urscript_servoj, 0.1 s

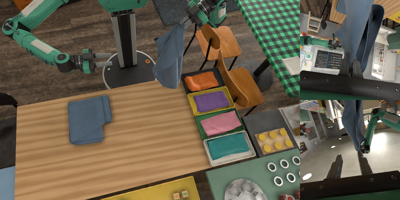R joints 44 64 -48 113 154 -43 -79, 527 -166 471, 11 99 -2, -99 11 0, 36. L joints 48 41 -11 121 100 -87 -14, 510 176 574, 22 -84 -50, 97 25 0, 5. Torso joints 811. Base. Camera 1132 -151 1293, -39 13 -91, 26 97 3
servoj([0.7662, 1.1122, -0.8388, 1.9792, 2.6799, -0.7489, -1.3816]) # right
rq_move(171) # right
servoj([0.8380, 0.7218, -0.1952, 2.1052, 1.7418, -1.5127, -0.2412]) # left
rq_move(244) # left
set_torso([0.811])
set_base([0.000, 0.000, 0.0000])

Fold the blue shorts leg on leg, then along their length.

servoj([0.7375, 1.0794, -0.8028, 2.0232, 2.5922, -0.6733, -1.3048]) # right
servoj([0.8275, 0.7347, -0.1998, 2.1564, 1.6557, -1.4677, -0.1392]) # left
rq_move(255) # left
set_torso([0.810])
set_base([0.000, 0.000, 0.0001])
